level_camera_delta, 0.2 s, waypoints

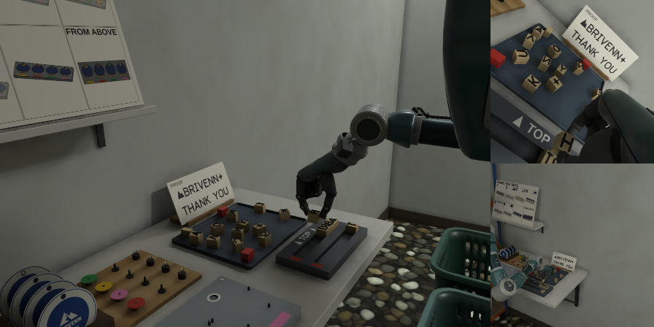R 140 347 789, 0 100 1, -85 0 52, 10, tips 15 28 124, 16 63 125, 7 45 62, -10 43 56, -22 41 51. Base. Camera 412, -1 29 96, 100 3 0

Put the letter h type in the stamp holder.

R533501494500505500490t501510497i502490497m500500500r500500500l500500500 B500500500
